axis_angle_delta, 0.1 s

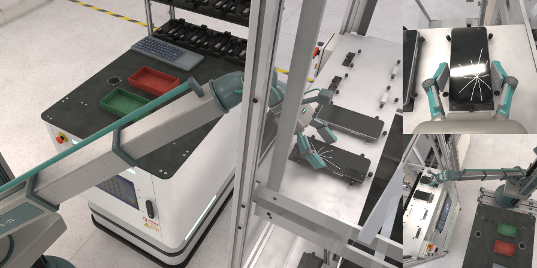R 864 499 354, 77 0 -64, 0 -100 0, 74. Base. Camera 916 -107 954, -37 60 -71, 85 52 -1

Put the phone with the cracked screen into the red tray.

position: 0.0 0.0 0.8; rotation: -0.89 0.42 0.15 0.1; gripper: 6.0
base: 0.0 0.0 0.0
